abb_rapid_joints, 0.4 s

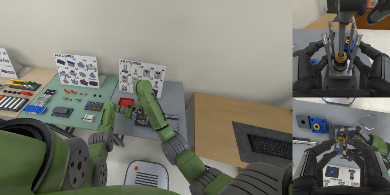R joints -38 3 50 64 112 157 52, 441 79 184, 0 0 -100, -14 99 0, 23, tips 19 -20 147, 18 19 147, -18 20 147, -18 -20 147. L joints 19 -4 42 32 115 -127 21, 458 82 99, 0 -97 -26, -100 0 0, 74, tips 18 45 147, 18 -45 147, -18 -22 147, -18 22 147. Torso joints 811. Base. Camera 106 12 828, 58 8 -81, 14 -99 0
T_ROB_R: MoveAbsJ [-37.5,2.6,49.6,63.9,112.0,157.1,51.6], vmax, fine, tool0;
T_ROB_R: g_MoveTo 23.2;
T_ROB_R: Set_thumb [18.7,-19.7,146.8];
T_ROB_R: Set_index [18.4,19.5,146.7];
T_ROB_R: Set_middle [-18.4,19.8,146.7];
T_ROB_R: Set_ring [-18.4,-19.9,146.5];
T_ROB_L: MoveAbsJ [18.5,-4.1,42.5,32.4,114.6,-127.3,21.4], vmax, fine, tool0;
T_ROB_L: g_MoveTo 74.2;
T_ROB_L: Set_thumb [18.4,45.3,146.7];
T_ROB_L: Set_index [18.4,-44.9,146.6];
T_ROB_L: Set_middle [-18.4,-22.4,146.6];
T_ROB_L: Set_ring [-18.4,21.6,147.2];
Set_torso [810.9];
Set_base [0.0,0.0,0.0];

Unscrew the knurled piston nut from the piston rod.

T_ROB_R: MoveAbsJ [-36.3,-1.1,56.6,58.3,117.9,150.7,26.1], vmax, fine, tool0;
T_ROB_R: g_MoveTo 23.3;
T_ROB_R: Set_thumb [18.7,-19.8,146.5];
T_ROB_R: Set_index [18.4,20.0,146.2];
T_ROB_R: Set_middle [-18.4,19.3,146.8];
T_ROB_R: Set_ring [-18.4,-20.0,146.6];
T_ROB_L: MoveAbsJ [18.5,-3.2,39.9,34.4,114.8,-127.5,21.8], vmax, fine, tool0;
T_ROB_L: g_MoveTo 74.3;
T_ROB_L: Set_thumb [18.4,45.3,146.6];
T_ROB_L: Set_index [18.4,-45.4,146.6];
T_ROB_L: Set_middle [-18.4,-13.1,143.8];
T_ROB_L: Set_ring [-18.4,11.0,143.9];
Set_torso [813.9];
Set_base [0.0,0.1,0.0];
